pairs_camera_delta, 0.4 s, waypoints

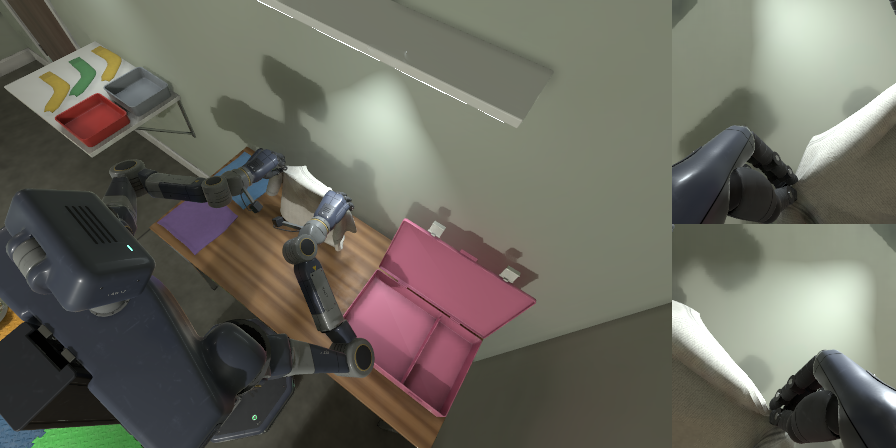R 9 -61 987, 34 -7 94, 37 -91 -20, 0, tips 16 40 125, 22 51 126, 4 49 126, -13 47 121, -28 49 109. L -171 -178 1045, 34 -7 94, -59 76 27, 0, tips 14 -39 124, 22 -51 126, 6 -50 126, -12 -46 122, -28 -49 109. Base. Camera 1161, 6 -49 -87

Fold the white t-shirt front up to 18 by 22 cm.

R: position x=-2 y=+3 z=+3 rotation rx=-0.1 ry=-0.1 rz=+0.0 thumb thumb_x=+4 thumb_y=+37 thumb_z=-20 index index_x=-3 index_y=-22 index_z=-11 middle middle_x=+1 middle_y=-11 middle_z=-6 ring ring_x=+0 ring_y=+0 ring_z=+0 little little_x=+1 little_y=+0 little_z=+0 | L: position x=-1 y=+2 z=+2 rotation rx=+0.0 ry=-0.1 rz=+0.0 thumb thumb_x=+5 thumb_y=-34 thumb_z=-17 index index_x=-3 index_y=+23 index_z=-11 middle middle_x=+0 middle_y=+11 middle_z=-6 ring ring_x=+0 ring_y=+0 ring_z=+0 little little_x=+1 little_y=+0 little_z=+0 | base forward=+0 left=+0 turn_left=+0.0
